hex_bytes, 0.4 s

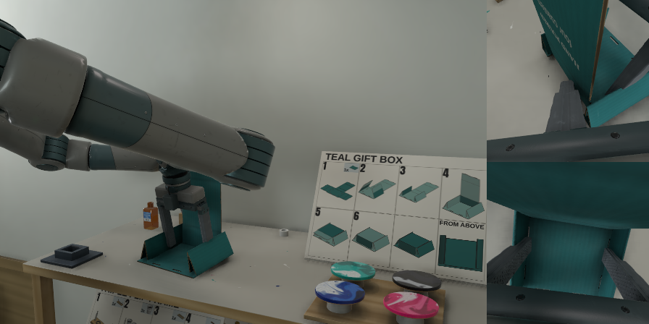R -143 387 1143, 12 98 17, 82 0 -58, 119. L -129 379 1211, 37 72 -59, -85 1 -52, 0. Base. Camera 421, 0 15 99, 100 1 0

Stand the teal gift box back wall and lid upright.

7E58118657FF7EF810172800800800800800800FF1800800800
